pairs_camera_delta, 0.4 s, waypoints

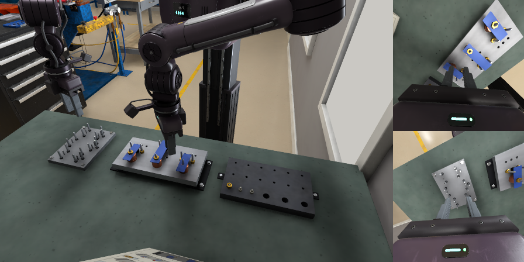R -386 -67 756, 0 79 61, 84 33 -43, 38. L -73 45 671, 0 79 61, -34 -57 74, 23. Base. Camera 571, 0 -79 -61

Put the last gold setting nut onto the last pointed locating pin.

R: position x=+1 y=+0 z=+0 rotation rx=+0.0 ry=-0.1 rz=+0.1 | L: position x=+152 y=+41 z=-39 rotation rx=+0.3 ry=+3.7 rz=+2.7 | base forward=+0 left=+0 turn_left=+0.0
